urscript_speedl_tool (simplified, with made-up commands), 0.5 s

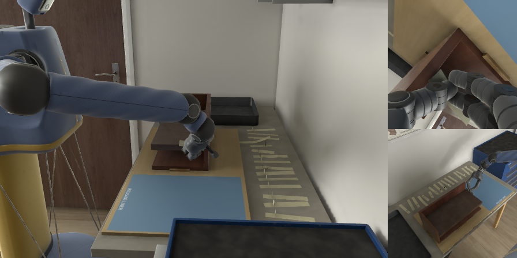R 10 529 1238, -6 59 80, -77 48 -41, 0, tips 0 -4 174, 15 5 176, -15 5 177. Base. Camera 649, 0 34 94, 100 0 0

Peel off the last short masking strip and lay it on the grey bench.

speedl(in_tool([-0.003, 0.021, -0.017, 0.00, 0.00, -0.01]), a=5)
rq_move(255)
set_thumb([0.000, -0.007, 0.005])
set_index([0.000, 0.005, 0.004])
set_middle([0.000, 0.006, 0.004])
set_base([0.000, 0.000, -0.002])
